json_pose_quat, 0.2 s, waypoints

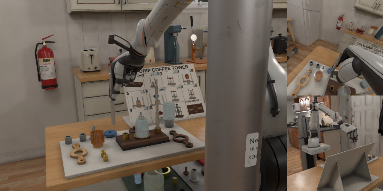R 722 105 221, 6 33 -94, 100 -2 6, 0, tips 21 50 176, 23 78 178, 9 65 89, -14 61 79, -31 59 72. Camera -254 313 466, 92 -31 -25, -33 -94 -4
{"arm": {"position": [0.722, 0.105, 0.221], "rotation": [0.096, -0.700, -0.694, -0.139], "gripper": 0.000, "thumb": [0.021, 0.050, 0.176], "index": [0.023, 0.078, 0.178], "middle": [0.009, 0.065, 0.089], "ring": [-0.014, 0.061, 0.079], "little": [-0.031, 0.059, 0.072]}}

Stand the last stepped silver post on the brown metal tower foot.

{"arm": {"position": [0.706, 0.074, 0.210], "rotation": [0.093, -0.717, -0.678, -0.133], "thumb": [0.022, 0.060, 0.173], "index": [0.025, 0.068, 0.175], "middle": [0.009, 0.064, 0.089], "ring": [-0.014, 0.060, 0.079], "little": [-0.030, 0.059, 0.073]}}
